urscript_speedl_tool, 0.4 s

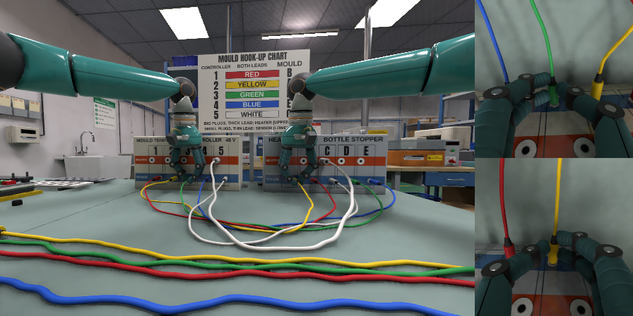R 162 79 431, 1 99 13, -100 1 -1, 4, tips 0 -12 145, 12 9 146, -12 10 147. L -142 78 458, 1 99 13, -98 -1 19, 4, tips 0 10 145, 12 -11 146, -12 -11 146. Base. Camera 126, 0 5 100, 100 0 0

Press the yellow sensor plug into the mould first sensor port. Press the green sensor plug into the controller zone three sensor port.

speedl(in_tool([-0.016, -0.001, 0.002, 0.00, 0.00, 0.00]), a=5) # right
rq_move(255) # right
set_thumb([0.000, 0.000, 0.000]) # right
set_index([0.000, 0.000, 0.000]) # right
set_middle([0.000, 0.000, 0.000]) # right
speedl(in_tool([-0.013, 0.001, 0.000, 0.00, 0.00, 0.00]), a=5) # left
rq_move(255) # left
set_thumb([0.000, 0.000, 0.000]) # left
set_index([0.000, 0.000, 0.000]) # left
set_middle([0.000, 0.000, 0.000]) # left
set_base([0.000, 0.000, 0.000])
